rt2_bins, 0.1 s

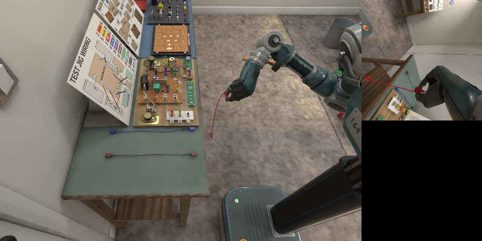R 287 -304 957, 71 0 -71, 0 100 0, 4, tips 15 32 124, 16 58 125, 7 45 63, -10 43 56, -22 42 51. Base. Camera 482 216 1550, -3 -57 -82, -100 2 1

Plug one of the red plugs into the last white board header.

0 131 129 124 129 127 128 255 128 128 128 128 128 128 128 128 128 128 128 128 128 128 128 128 128 128
